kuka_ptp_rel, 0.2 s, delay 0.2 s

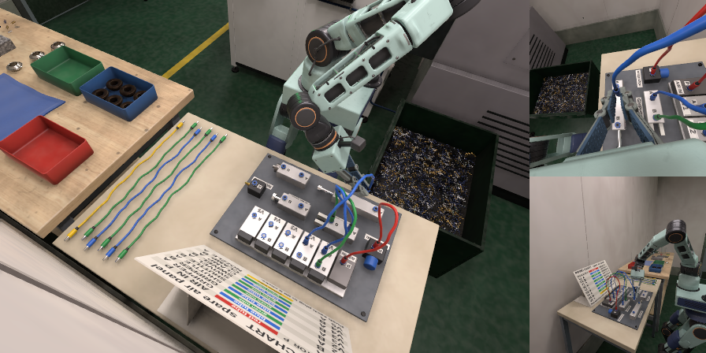R joints -71 45 -72 130 85 88 -151, 347 258 993, -12 67 -73, 98 17 0, 11. Torso joints 380. Base. Camera 860 223 1651, -51 -25 -82, -49 87 4

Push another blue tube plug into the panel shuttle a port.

PTP_REL {A1 -0.33, A2 1.62, A3 2.47, A4 -0.04, A5 3.03, A6 -0.94, A7 -0.40}
GRIP(0.0)
SET_torso({t1 1.0})
